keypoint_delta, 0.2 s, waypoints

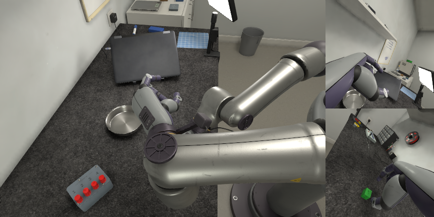R 24 588 274, -24 97 -4, -67 -20 -72, 27, tips 17 17 137, 26 85 138, 6 36 99, -11 30 88. L -1 343 380, 33 38 86, 80 37 -47, 24, tips 17 -19 137, 25 -83 138, 5 -36 99, -11 -30 88. Camera 667, -2 74 67, 100 2 0

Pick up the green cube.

R500500500497499497503501503t500500500i500500500m500500500r500500501 L500500500496498502504502498t500500500i500501500m500500500r500500500
